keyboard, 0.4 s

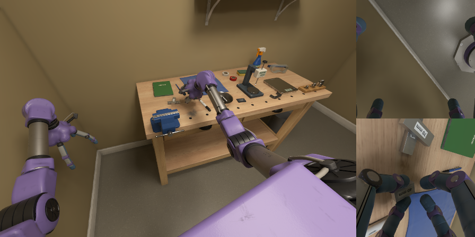R 69 592 857, -29 78 56, 37 -44 82, 32, tips 0 -27 178, 24 0 177, 0 25 177, -27 1 178. L -554 642 440, 0 100 0, 89 0 45, 195, tips 0 110 179, 110 0 179, 0 -110 179, -110 0 179. Camera 1534, 0 69 72, 100 0 0

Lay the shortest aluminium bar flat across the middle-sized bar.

R> a42 r13 s3 i1 q16 j1 x1
